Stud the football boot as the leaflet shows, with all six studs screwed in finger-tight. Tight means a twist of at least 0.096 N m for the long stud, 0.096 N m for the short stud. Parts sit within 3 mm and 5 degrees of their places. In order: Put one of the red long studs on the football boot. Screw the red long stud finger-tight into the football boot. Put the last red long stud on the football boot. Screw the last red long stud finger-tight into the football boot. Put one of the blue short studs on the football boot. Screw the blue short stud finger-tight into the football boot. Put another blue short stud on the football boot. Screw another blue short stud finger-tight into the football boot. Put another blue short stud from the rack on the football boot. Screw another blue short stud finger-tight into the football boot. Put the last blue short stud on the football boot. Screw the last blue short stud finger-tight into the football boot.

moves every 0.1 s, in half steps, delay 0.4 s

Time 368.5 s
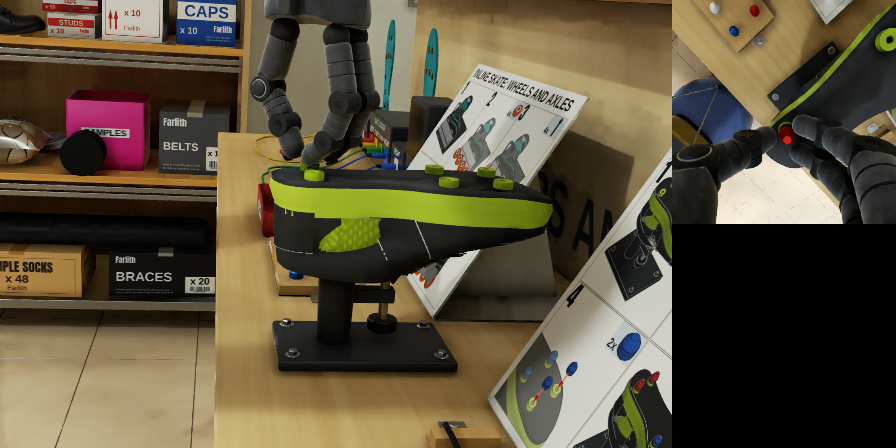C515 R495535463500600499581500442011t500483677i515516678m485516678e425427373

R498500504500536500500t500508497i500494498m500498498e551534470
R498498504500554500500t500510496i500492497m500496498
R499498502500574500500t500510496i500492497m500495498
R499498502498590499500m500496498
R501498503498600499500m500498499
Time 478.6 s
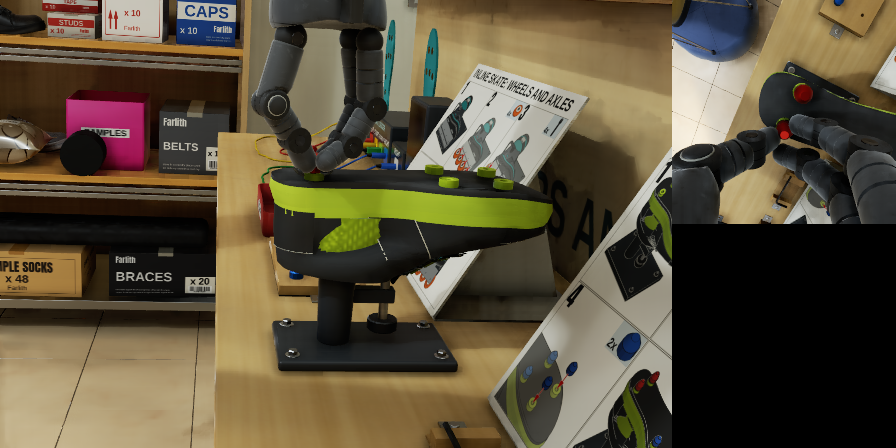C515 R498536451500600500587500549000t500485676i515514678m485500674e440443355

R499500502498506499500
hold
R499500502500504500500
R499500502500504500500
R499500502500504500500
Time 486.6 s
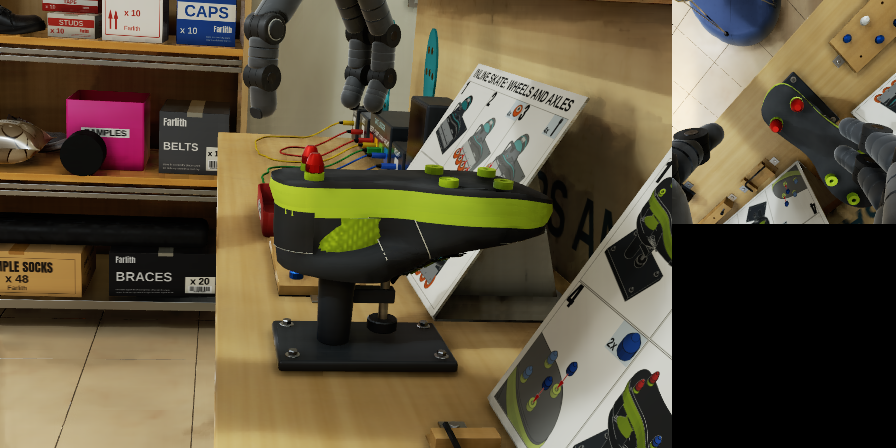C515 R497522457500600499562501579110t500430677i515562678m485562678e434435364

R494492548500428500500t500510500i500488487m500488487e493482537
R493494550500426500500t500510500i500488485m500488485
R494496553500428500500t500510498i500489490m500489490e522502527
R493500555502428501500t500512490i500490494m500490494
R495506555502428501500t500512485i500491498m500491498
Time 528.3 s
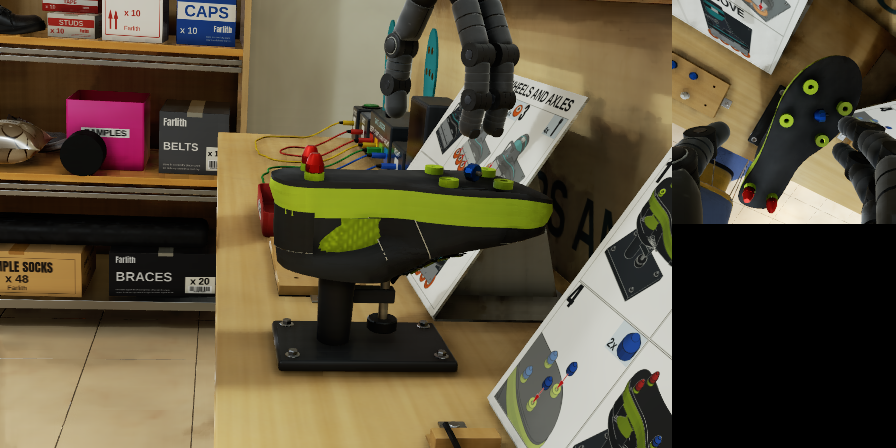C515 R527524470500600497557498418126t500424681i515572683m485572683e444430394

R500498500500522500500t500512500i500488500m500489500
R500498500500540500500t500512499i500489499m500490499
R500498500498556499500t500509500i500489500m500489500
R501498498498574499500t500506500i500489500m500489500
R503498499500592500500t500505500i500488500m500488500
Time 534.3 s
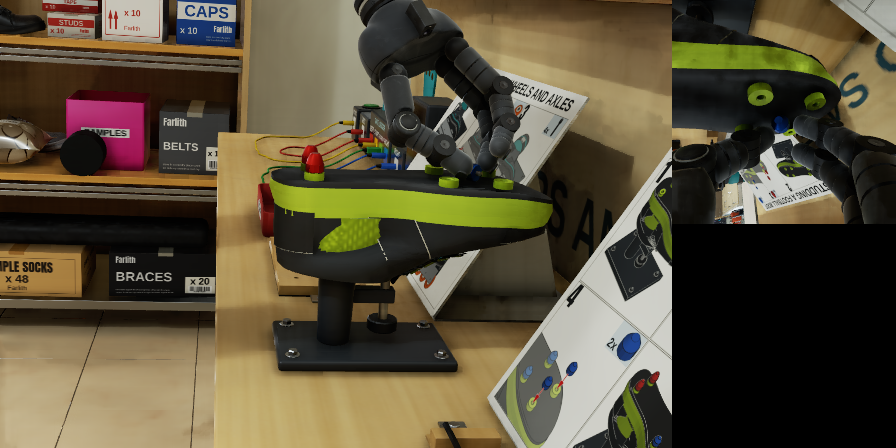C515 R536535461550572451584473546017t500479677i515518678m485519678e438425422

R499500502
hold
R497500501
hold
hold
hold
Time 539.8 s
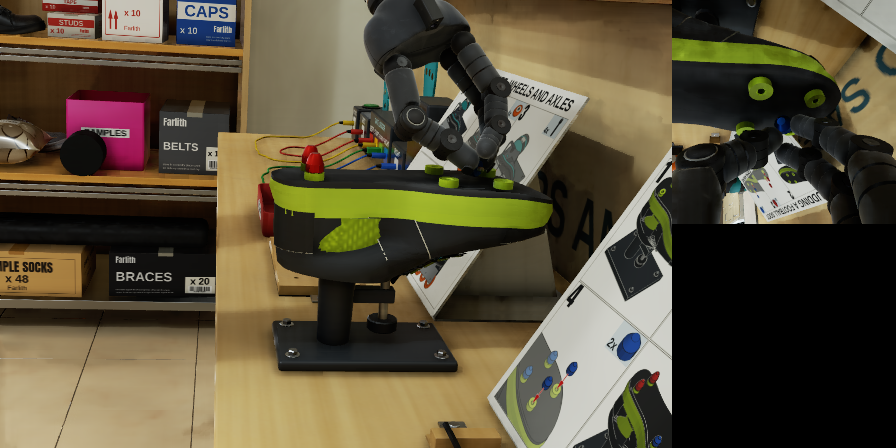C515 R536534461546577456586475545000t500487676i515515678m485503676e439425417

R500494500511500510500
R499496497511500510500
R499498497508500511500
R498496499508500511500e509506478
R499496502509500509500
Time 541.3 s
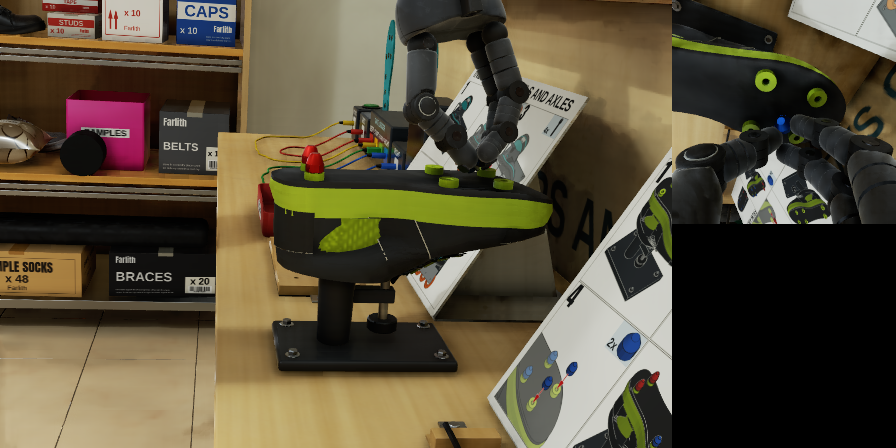C515 R536534460526594476591486540000t500487676i515515678m485503676e444430397

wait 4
R496496503
hold
hold
hold
R497498501
R497498501501498503500
R496498498503498504500
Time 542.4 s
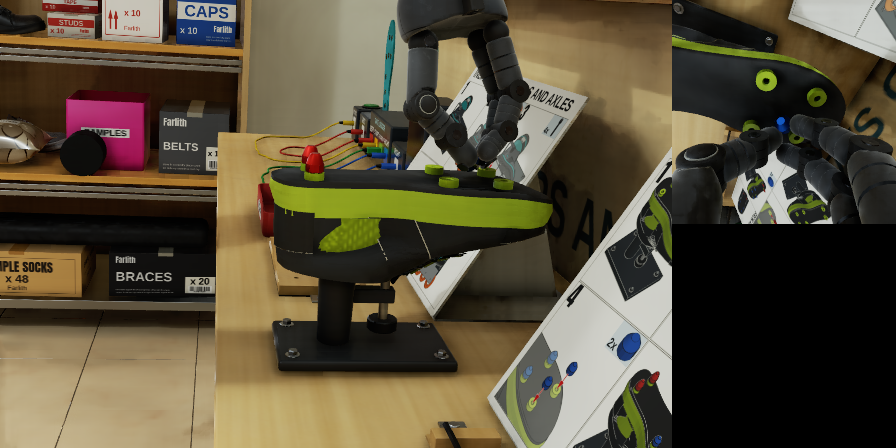C515 R536533460525594477591486540000t500487676i515515678m485503676e445430396

R496496498504498504500
R496496498504498504500
R496498498504498506500
R495498497505498507500
R495498497507498508500
R496498496507498508500e504508482
R496498496507498508500
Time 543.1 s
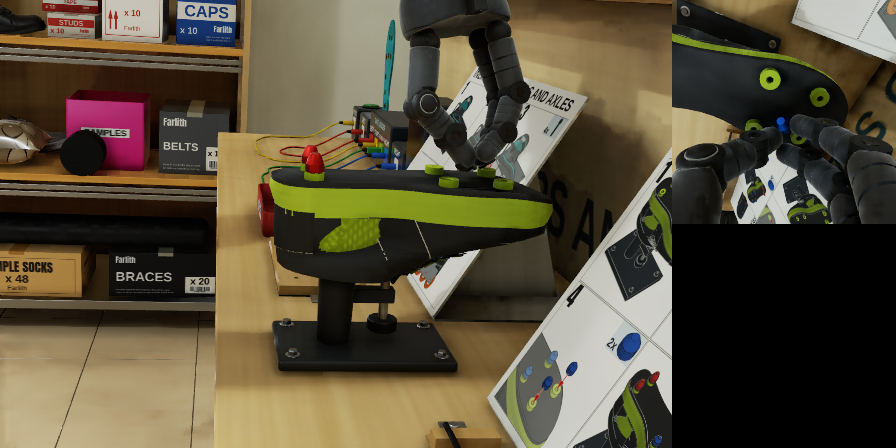C515 R535533459522595479590488541000t500487676i515515678m485503676e445431393

R494496495507498508500
R494496495509498509500
R496498494508498511500
R496500496508498511500
R496500496508496511500
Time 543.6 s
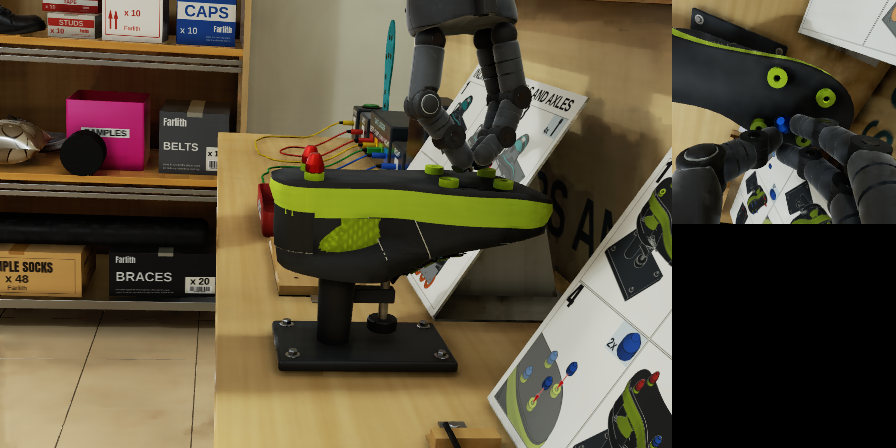C515 R534534458516598485590492542000t500487676i515515678m485503676e446433389

R494498495509496509500
R495498493509498509500
R494498495508498511500
R496498496508496511500
R496498496509496509500
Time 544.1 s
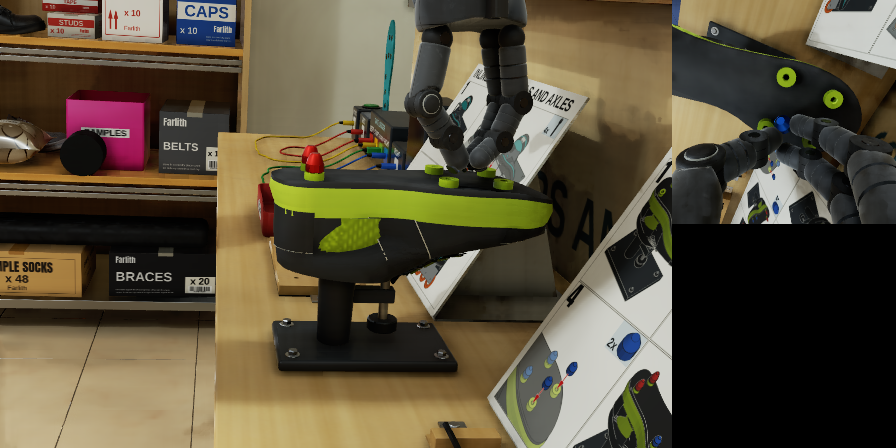C515 R533534456507600493590497544000t500487676i515515678m485503676e448435383

R494498495509498509500
R496498496507498508500
R496498496506498510500
R496500496507498508500
R497498496505498507500i500489496m500499500
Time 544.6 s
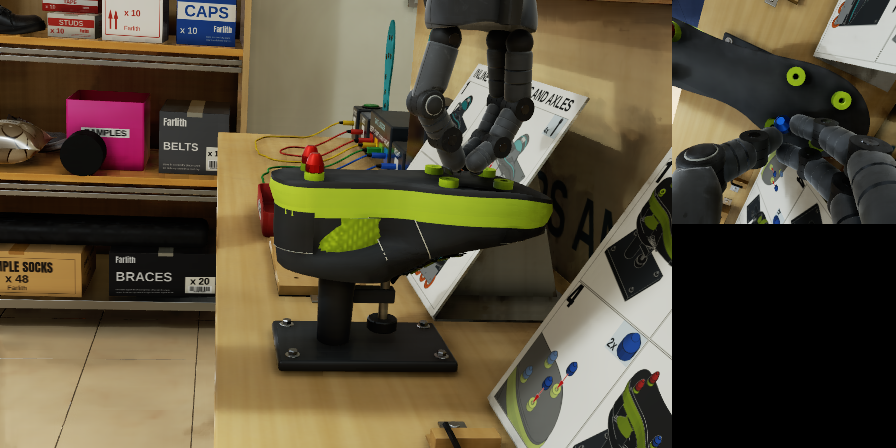C515 R532534455498600501588501547000t500487676i515515678m485503676e450439378

R496498498505498507500
R496498500504498506500
R494498499504498504500e503504495
R496498498
R496498500502500501500
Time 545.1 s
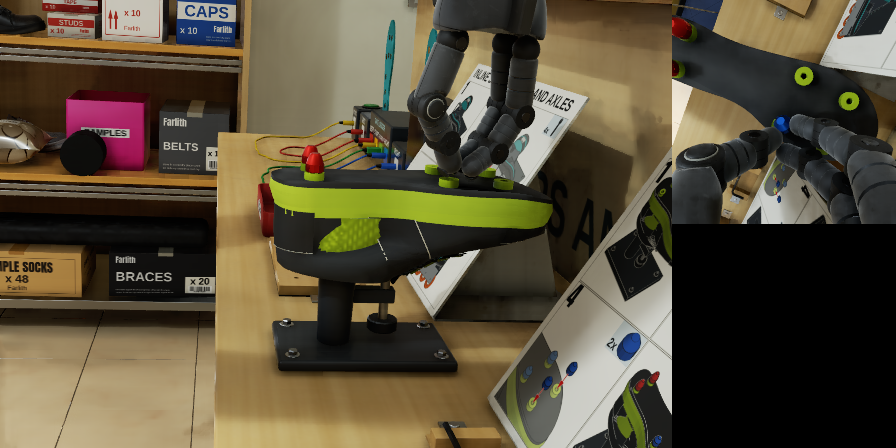C515 R532534453491599507587505548000t500487676i515514678m485503676e452441374

hold
hold
hold
R497498501
R498498499
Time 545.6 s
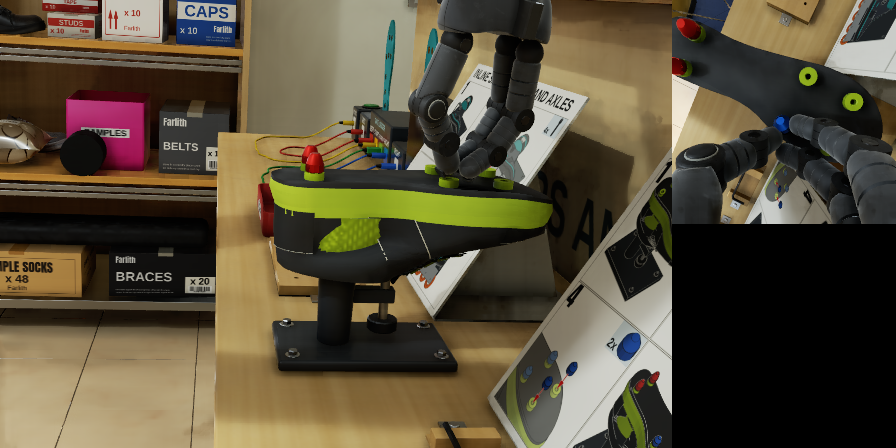C515 R531534453487599510587506550000t500487676i515514678m485503676e452442373

R496498498
hold
R497498501
hold
R498498499
hold
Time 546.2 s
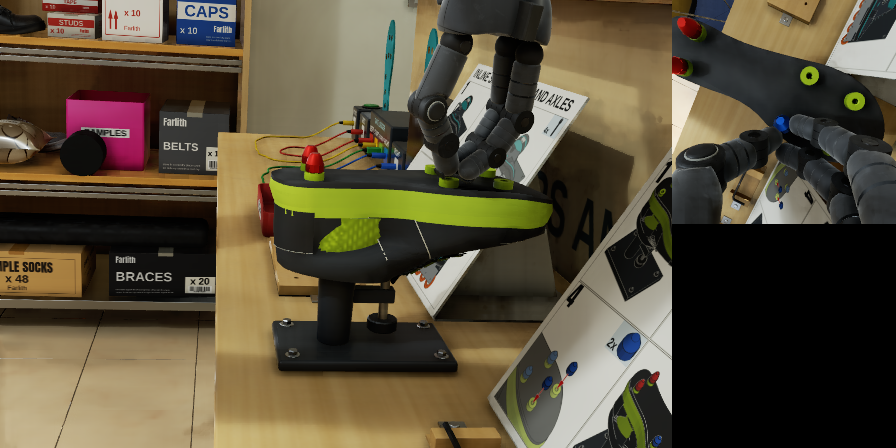C515 R531535452487599510587506550000t500487676i515514678m485503676e452442372

hold
hold
Ri500488495m500499499
R496498503
R496498504
R497498505
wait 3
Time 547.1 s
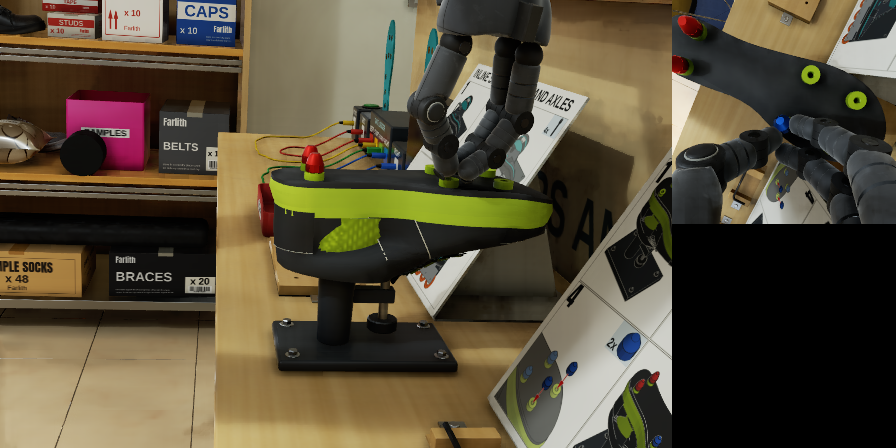C515 R531535452487599510587506550000t500487676i515514678m485502675e452442372

R497498501
R497500501
hold
hold
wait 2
R499500502
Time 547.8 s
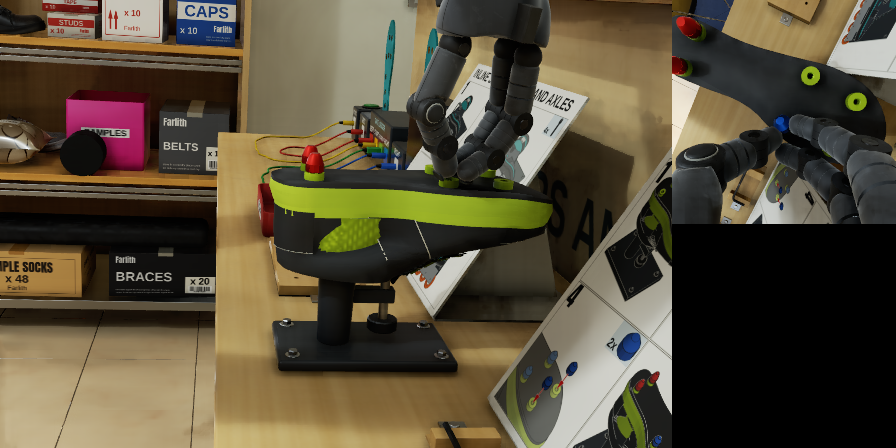C515 R531535452487599510587506550000t500487676i515514678m485502675e452442372

hold
R496500503
hold
R497500501
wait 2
R497498501
hold
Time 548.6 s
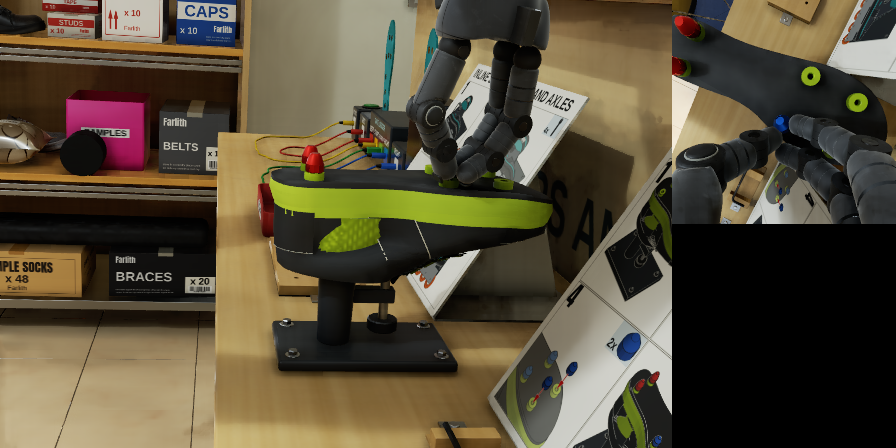C515 R531536452487599510587506550000t500487676i515514678m485502675e452443372

hold
hold
hold
hold
hold
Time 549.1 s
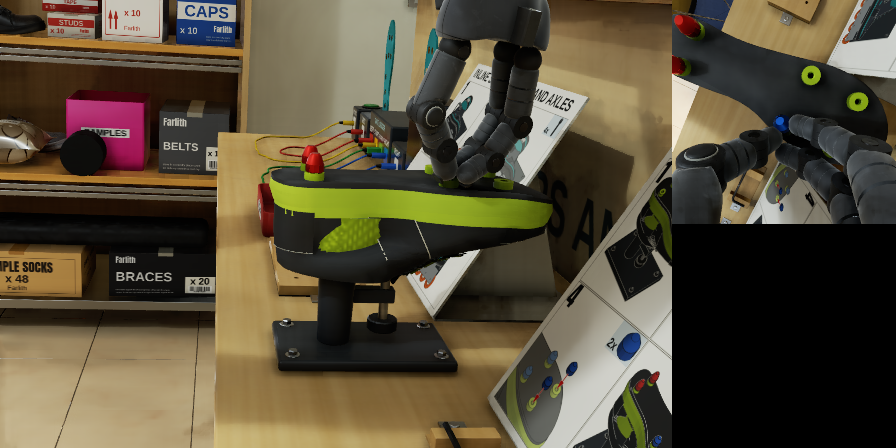C515 R531536452487599511587506550000t500487676i515514678m485502675e453443372

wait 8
Rt500503499i500494498
Rt500499500i500499500
Rt500498500i500502500m500502500
R499498502t500497500i500503500m500503500
Rt500496500i500504500m500505501
Rt500494500i500506500m500512501
Rt500496500i500503500m500512502
Ri500501500m500510502
Ri500499500m500506502
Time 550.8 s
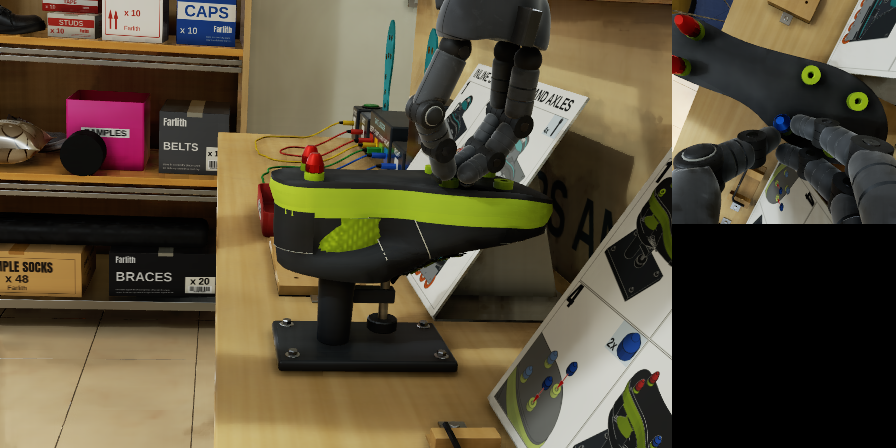C515 R531536452487599511587506550002t500485677i515516678m485503675e453443372

hold
Rm500502500
hold
Rm500501500
hold
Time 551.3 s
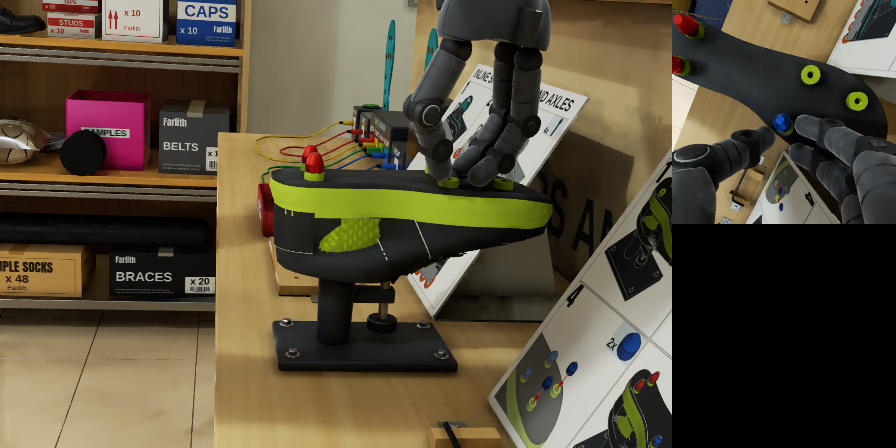C515 R531536452487599510587506550016t500480677i515519678m485517678e453443372

hold
Rt500498500i500502500m500503500
R495496502499500497500
R495496502496498494500m500502500
R494494504493498492500
R495496506492500489500
R495496506491500487500
R494498504489498486500
R494498504487498482500
R493498505485498481500
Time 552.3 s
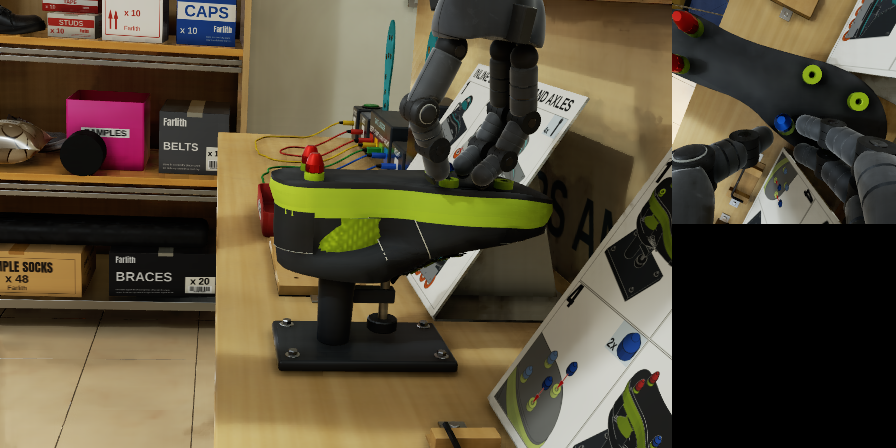C515 R530536452490599508586505550021t500478677i515521678m485521678e451442372

R492494507486498479500
R492496507486498479500
R493496505486498479500
R493496505486498479500e478478527
R492496507484498479500
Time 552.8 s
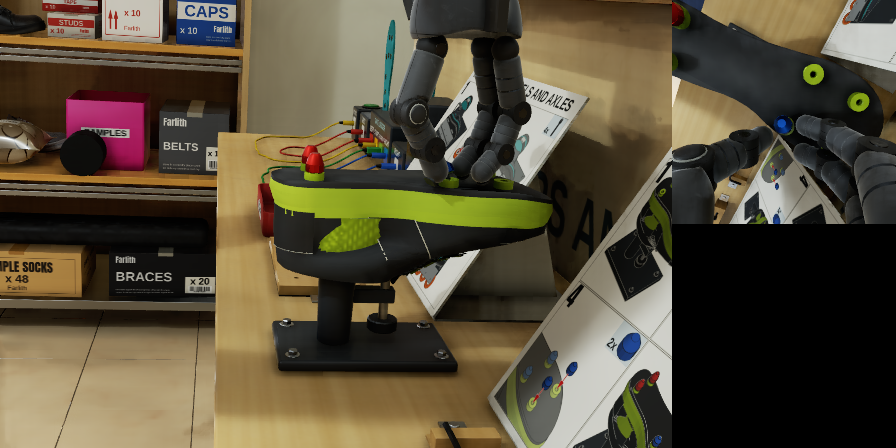C515 R530536453504600498586498551021t500478677i515521678m485521678e447438375

R492498507486498479500
R492498507486498479500
R493498505487500482500
R493498505487500482500
R493498505488498483500
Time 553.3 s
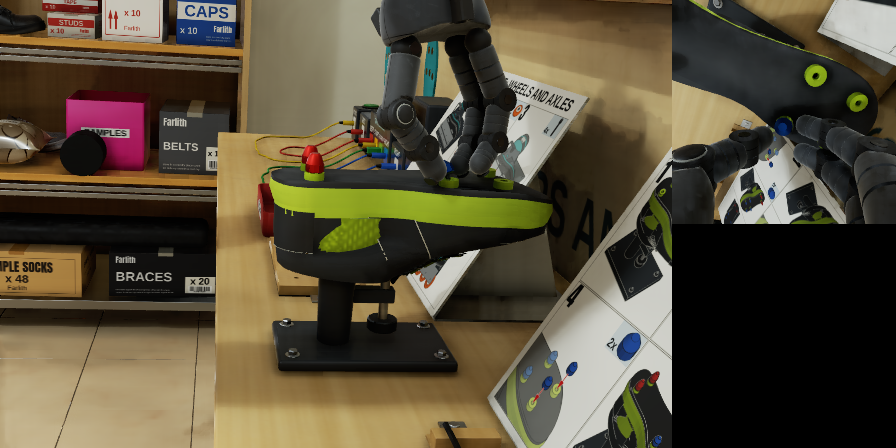C515 R529535453522596485584489553021t500478677i515521678m485521678e441432381

R493498505489498486500
R494498504490498488500
R496498503492500489500
R496498503495500493500
R496498503497500496500
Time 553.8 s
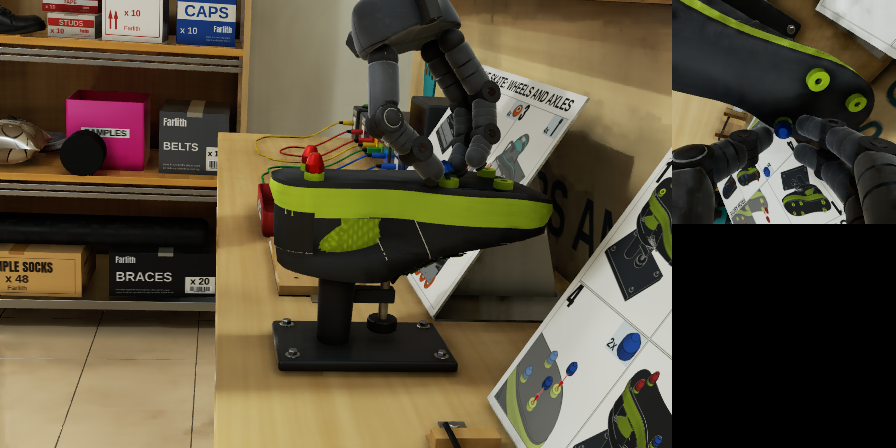C515 R528536454538589474581482556021t500478677i515521678m485521678e437428388

hold
hold
Rt500501500i500499500
Rt500504499i500497499m500498499
R499500502t500502500i500498500m500498500
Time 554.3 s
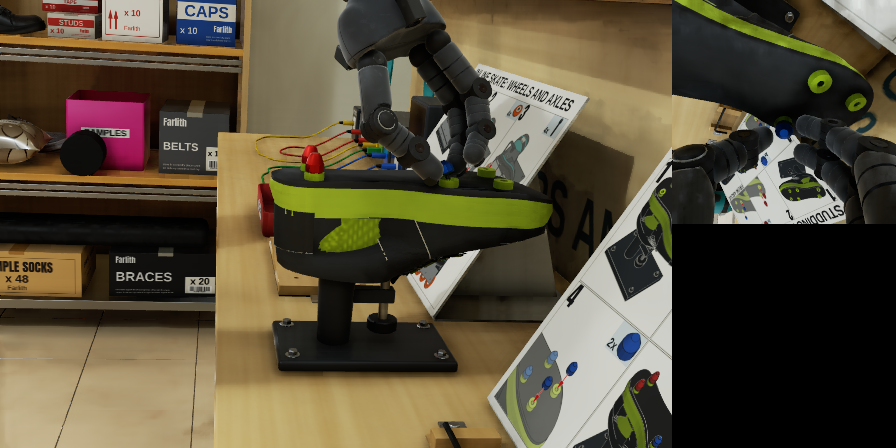C515 R528535455545584470579479558021t500478677i515521678m485521678e435426393

Rt500503499i500498499
R497500501t500500501i500499500
hold
Rt500499500
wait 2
Rt500504500i500496500m500495500
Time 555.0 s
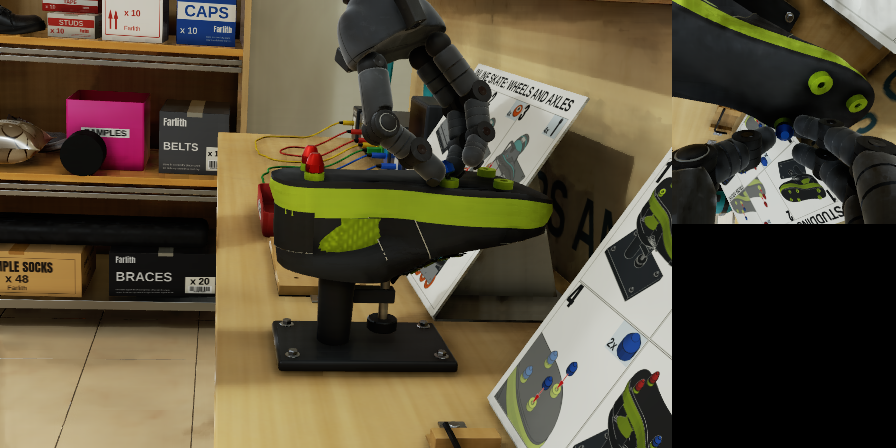C515 R528536455545584469579479558016t500481676i515519678m485519678e436426393

hold
Ri500496500m500495500
Rt500499500i500501500m500495500
Rm500495500
Rm500495500
Rm500495500
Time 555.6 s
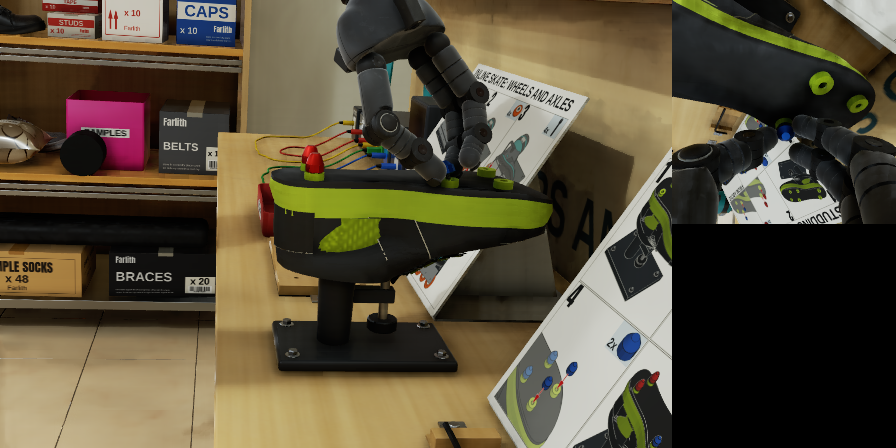C515 R528536454545584469579479558011t500483677i515517678m485515678e436426393

Rt500502499i500498499m500499499
Rt500506498i500495498m500498498
Rt500505499i500496499m500500499
hold
Ri500496499
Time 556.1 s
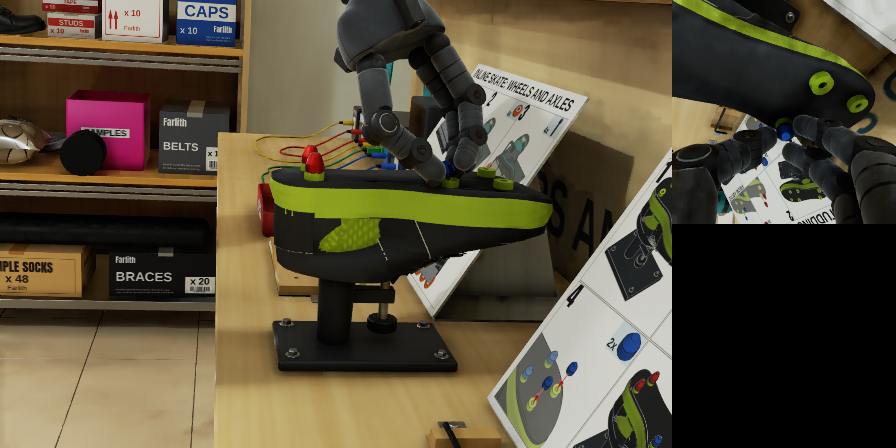C515 R528536454545584469579479558009t500482676i515518678m485509678e436426393

Ri500495499m500499500
hold
Rt500503499i500494499
Rt500504499i500494498m500499500
hold
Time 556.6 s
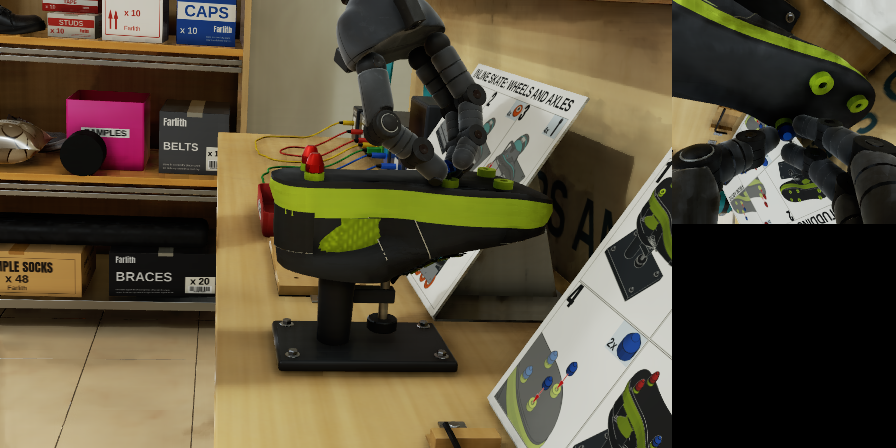C515 R528536454545584469579479558006t500484676i515518678m485508677e436426393

Ri500494498m500499500
Rt500505498i500493498m500499500
hold
R499496502m500499500
R498494504t500505498
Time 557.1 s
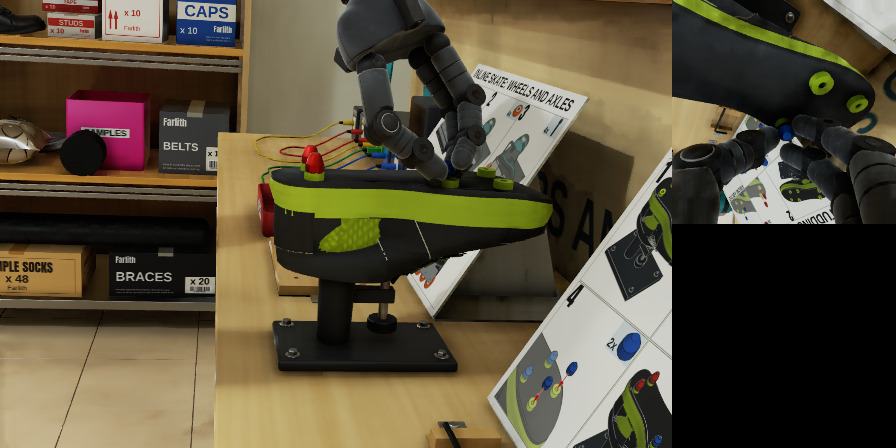C515 R528536455545584469579479558005t500484676i515517678m485507677e436426393

R496492503i500492497m500499499e495496502
R496492503
R497494501
R500496500504500502500t500506498m500499500
R503496499504502504500
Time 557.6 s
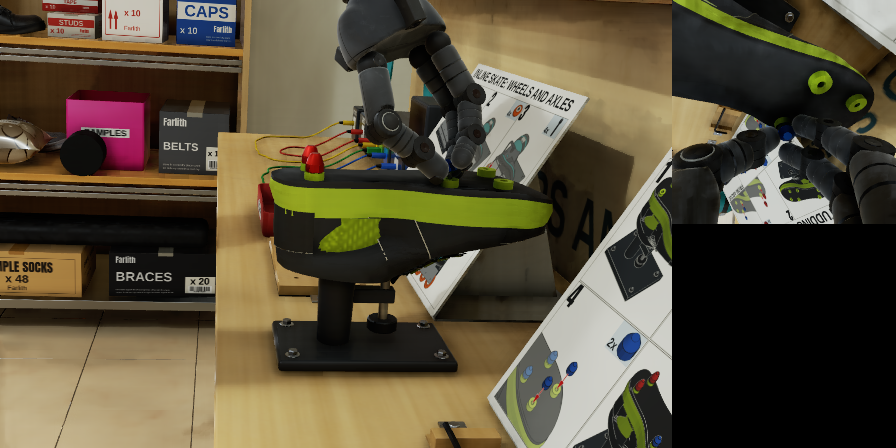C515 R528536455545584470579479558004t500485676i515517679m485506677e436426393

R503494499506502505500i500491497
R502494501507502508500
R500494500509502509500
R501494498511504510500
R501494498510504512500t500506498
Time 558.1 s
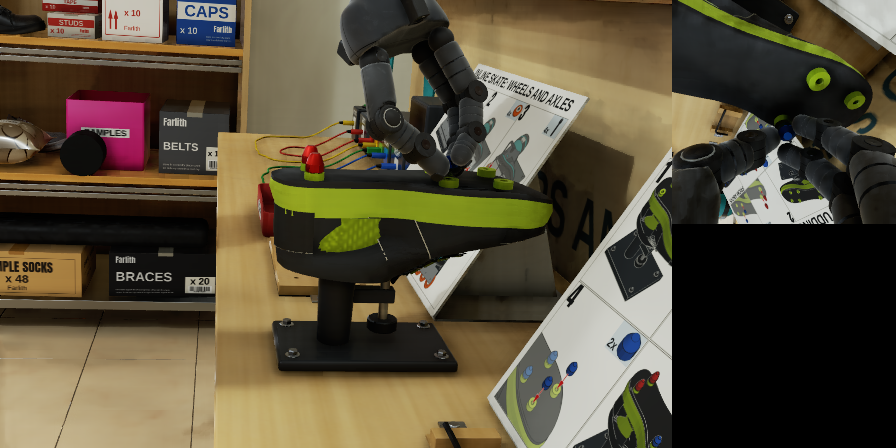C515 R528535454543586471580479557003t500485676i515517678m485504676e435426392

R501494498512504513500m500499500
R501494498512504513500t500507498i500490497
R504494497512504513500t500507497
R503496499512504513500i500489496m500499499
R501496498513504513500
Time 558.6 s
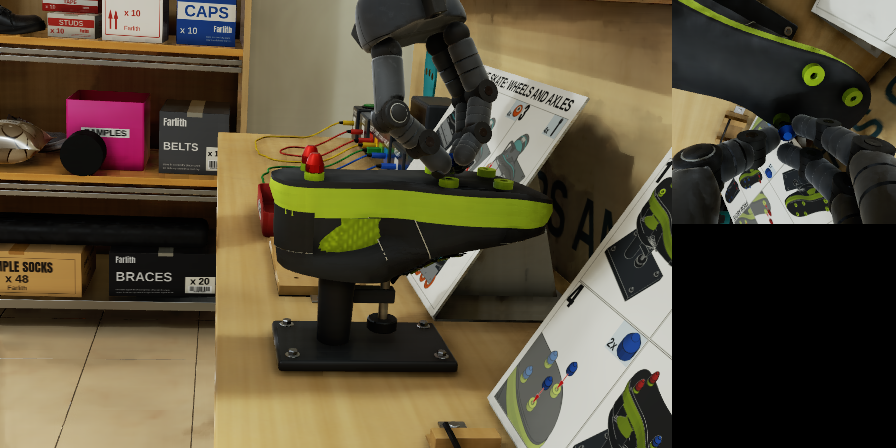C515 R529534454534591478583482553003t500485676i515517678m485504676e437429386

R501496498512504513500e512516475
R501496498512504513500
R500498500510502512500
R501498498511502510500
R501498498509502509500
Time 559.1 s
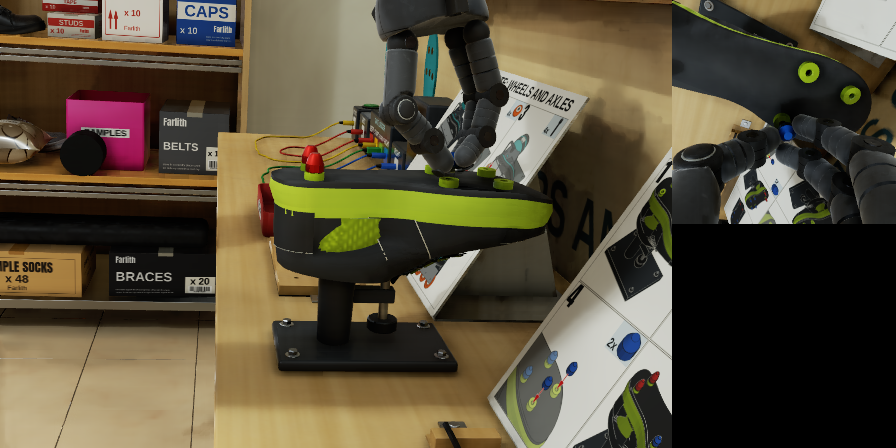C515 R529534453522597488587486548002t500486676i515517679m485502675e441433379

R500498500507502508500
R499498502504502504500
R499496502504502502500
hold
hold
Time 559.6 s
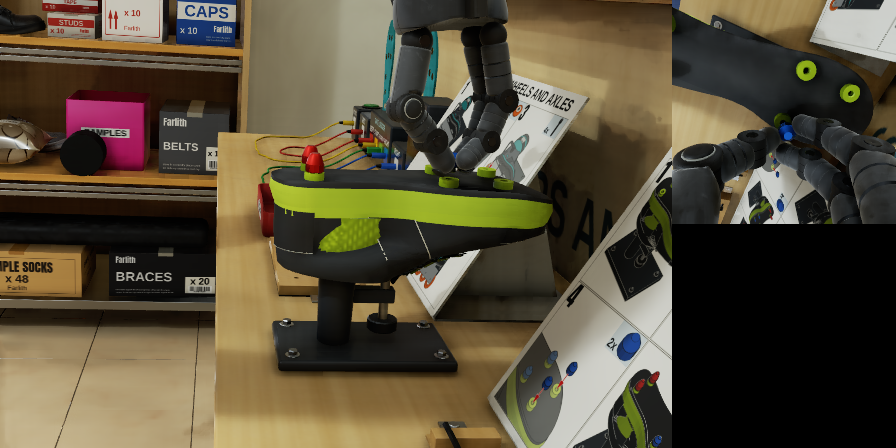C515 R530534453512599496589491545002t500486676i515517679m485502675e444436374

hold
R497498501500490500500
R499498502500478500500e511512487
R499496502500464500500e517520479
R499498502500452500500
